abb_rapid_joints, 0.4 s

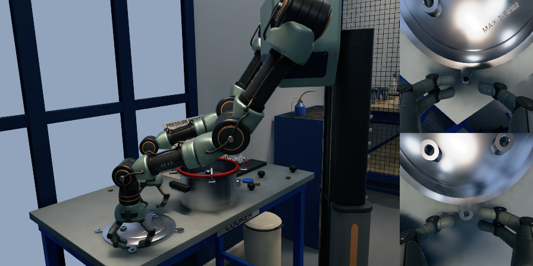R joints 27 -9 46 -5 -72 10, 542 -135 22, 3 6 -100, 100 -8 2, 34, tips 0 -26 129, 12 25 130, -12 25 131. L joints 26 -8 47 -4 -71 10, 541 144 20, 3 -6 -100, -100 -9 -3, 34, tips 0 26 129, 12 -25 130, -12 -25 130. Torso joints 943. Base. Camera 249 1088 556, 8 -98 -20, -100 -7 -4
T_ROB_R: MoveAbsJ [27.0,-9.2,46.3,-5.4,-71.6,10.3], vmax, fine, tool0;
T_ROB_R: g_MoveTo 33.6;
T_ROB_R: Set_thumb [0.0,-25.9,129.1];
T_ROB_R: Set_index [11.5,24.7,130.5];
T_ROB_R: Set_middle [-11.5,24.9,130.8];
T_ROB_L: MoveAbsJ [26.2,-8.3,47.3,-4.4,-71.5,10.2], vmax, fine, tool0;
T_ROB_L: g_MoveTo 34.0;
T_ROB_L: Set_thumb [0.0,26.3,129.4];
T_ROB_L: Set_index [11.5,-24.8,130.2];
T_ROB_L: Set_middle [-11.5,-24.7,130.4];
Set_torso [942.7];
Set_base [0.0,0.0,0.0];

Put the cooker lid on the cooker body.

T_ROB_R: MoveAbsJ [29.4,-8.6,37.7,-4.8,-65.0,10.7], vmax, fine, tool0;
T_ROB_R: g_MoveTo 33.5;
T_ROB_R: Set_index [11.5,24.8,130.4];
T_ROB_R: Set_middle [-11.5,25.0,130.7];
T_ROB_L: MoveAbsJ [29.2,-8.1,38.3,-4.2,-65.3,10.8], vmax, fine, tool0;
T_ROB_L: g_MoveTo 34.4;
T_ROB_L: Set_thumb [0.0,26.4,129.4];
T_ROB_L: Set_index [11.5,-25.7,130.4];
T_ROB_L: Set_middle [-11.5,-25.5,130.5];
